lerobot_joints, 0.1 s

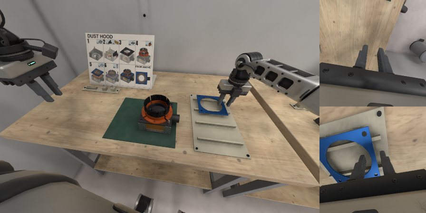R joints 83 20 -84 53 -98 90 24, 587 -167 33, 0 0 -100, 15 -99 0, 34. L joints 104 100 -79 119 -80 113 -59, 273 441 180, 0 0 -100, -99 -16 0, 24. Torso joints 428. Base. Head 17 45. Camera 118 24 401, 67 21 -71, 30 -95 0
{"right_j1.pos": 83.2, "right_j2.pos": 20.0, "right_j3.pos": -83.6, "right_j4.pos": 53.1, "right_j5.pos": -97.5, "right_j6.pos": 89.6, "right_j7.pos": 23.9, "right_grip.pos": 31, "left_j1.pos": 104.3, "left_j2.pos": 99.7, "left_j3.pos": -79.5, "left_j4.pos": 119.2, "left_j5.pos": -79.7, "left_j6.pos": 112.5, "left_j7.pos": -59.2, "left_grip.pos": 22, "t1.pos": 428.0, "forward.pos": 0.0, "left.pos": 0.0, "turn_left.pos": 0.0, "pan.pos": 17.5, "tilt.pos": 45.0}

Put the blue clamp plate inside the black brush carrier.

{"right_j1.pos": 82.8, "right_j2.pos": 20.0, "right_j3.pos": -83.7, "right_j4.pos": 53.2, "right_j5.pos": -97.7, "right_j6.pos": 89.1, "right_j7.pos": 24.0, "right_grip.pos": 31, "left_j1.pos": 104.3, "left_j2.pos": 99.7, "left_j3.pos": -79.5, "left_j4.pos": 119.2, "left_j5.pos": -79.7, "left_j6.pos": 112.5, "left_j7.pos": -59.2, "left_grip.pos": 22, "t1.pos": 428.0, "forward.pos": 0.0, "left.pos": 0.0, "turn_left.pos": 0.0, "pan.pos": 17.4, "tilt.pos": 45.0}
